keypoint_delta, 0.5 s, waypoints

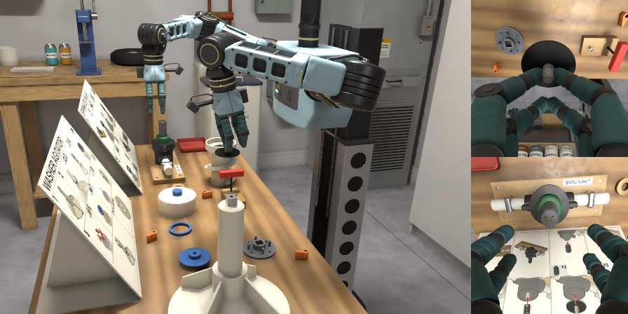R -249 353 1333, 0 100 0, 22 0 -98, 76, tips 19 -45 131, 19 48 132, -19 48 132, -19 -47 132. L 6 337 948, 20 98 6, -27 0 96, 6, tips 19 9 130, 19 -13 130, -19 -7 130, -19 4 130. Base. Camera 568, 1 37 93, 100 -2 0

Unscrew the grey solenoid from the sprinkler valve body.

R497551499501500473495501531t500515500i500487500m500487500r500513500 L500500500501500494498500506t500487494i500522489m500520489r500481488 B500500500
